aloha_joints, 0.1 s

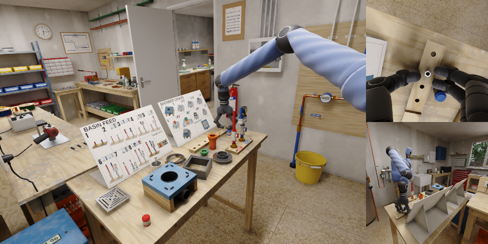R joints 15 114 -67 71 -52 35 -79, 205 -1118 20, -7 1 -100, -82 57 6, 24, tips 0 -24 158, 15 23 160, -15 22 160. Torso joints 637. Base. Camera 639 89 560, -10 -93 -35, -99 14 -7
[0.268, 1.989, -1.166, 1.245, -0.905, 0.615, -1.385, 0.16, 0.000, -0.024, 0.158, 0.015, 0.023, 0.160, -0.015, 0.022, 0.160, 0.637, 0.000, 0.000, 0.000]

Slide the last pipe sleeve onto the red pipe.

[0.268, 1.988, -1.166, 1.245, -0.904, 0.614, -1.385, 0.08, 0.000, -0.017, 0.158, 0.015, 0.018, 0.160, -0.015, 0.017, 0.160, 0.637, 0.000, 0.000, 0.000]
